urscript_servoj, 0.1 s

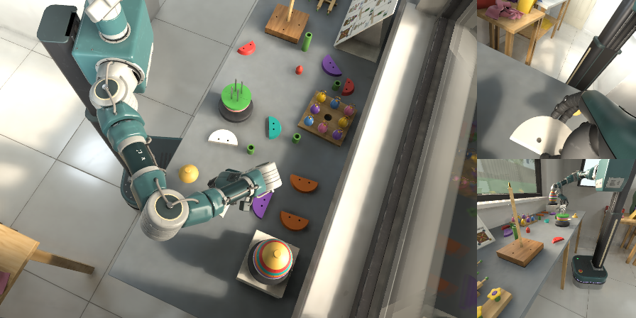R joints 95 63 -119 100 113 -97 -120, 358 -323 916, -10 -22 -97, -92 39 0, 50, tips 15 15 124, 24 80 125, 7 80 125, -10 43 56, -21 42 51. Torso joints 728. Base. Camera 384 -652 2061, 1 38 -93, 100 6 4
servoj([1.6621, 1.1022, -2.0733, 1.7402, 1.9749, -1.6882, -2.0962])
rq_move(123)
set_thumb([0.015, 0.015, 0.124])
set_index([0.024, 0.080, 0.125])
set_middle([0.007, 0.080, 0.125])
set_ring([-0.010, 0.043, 0.056])
set_little([-0.021, 0.042, 0.051])
set_torso([0.728])
set_base([0.000, 0.000, 0.0000])

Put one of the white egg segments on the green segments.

servoj([1.7004, 1.0476, -2.0646, 1.8101, 2.0417, -1.6727, -1.9825])
rq_move(162)
set_thumb([0.016, 0.026, 0.123])
set_index([0.023, 0.075, 0.124])
set_middle([0.006, 0.073, 0.124])
set_ring([-0.010, 0.042, 0.056])
set_base([0.000, 0.000, 0.0003])
